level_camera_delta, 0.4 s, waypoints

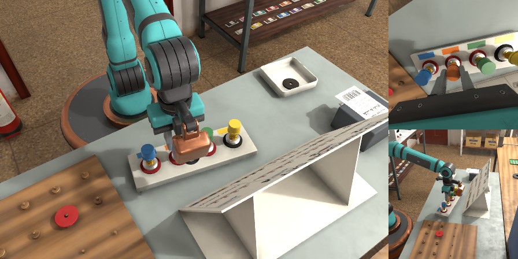R -43 581 456, 0 100 0, 93 0 36, 29. Camera 664, -1 76 65, 100 1 0

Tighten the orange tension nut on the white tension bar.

R500501500500626499471
